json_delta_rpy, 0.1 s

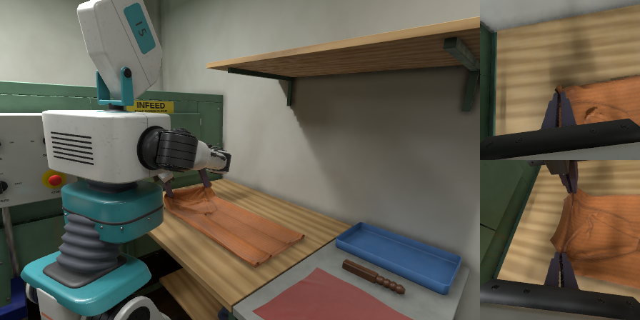R 446 151 835, 49 13 -86, -26 -92 -29, 5. L 656 82 833, 34 -11 -93, -36 -93 -2, 6. Base. Camera -439 -658 1257, 88 43 -21, 45 -89 3

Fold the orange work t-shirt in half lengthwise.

{"right": {"position": {"x": -2.4, "y": -5.3, "z": 0.1}, "rotation": {"roll": 0.2, "pitch": 0.2, "yaw": -1.7}, "grip": 0.00}, "left": {"position": {"x": -2.2, "y": -5.7, "z": 0.3}, "grip": 0.00}}
